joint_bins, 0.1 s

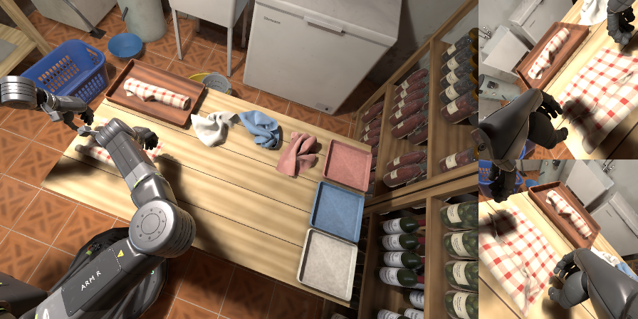R joints 106 32 -114 95 82 -58 55, 514 -119 93, -24 -5 -97, 95 20 -25, 27, tips 15 25 124, 21 68 125, 4 68 125, -12 67 122, -27 70 109. L joints 96 33 -101 91 78 -66 46, 529 119 94, -24 7 -97, -93 26 25, 26, tips 15 -26 124, 21 -67 125, 4 -68 125, -13 -68 121, -28 -69 109. Torso joints 329. Base. Camera 290 -490 858, 39 4 -92, 33 -94 9

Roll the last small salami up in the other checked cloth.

130 131 126 140 116 129 142 70 128 128 128 128 128 128 128 128 128 128 128 128 128 128 128 130 136 126 135 125 132 129 71 128 128 128 128 128 128 128 128 128 128 128 128 128 128 128 130 128 128 128
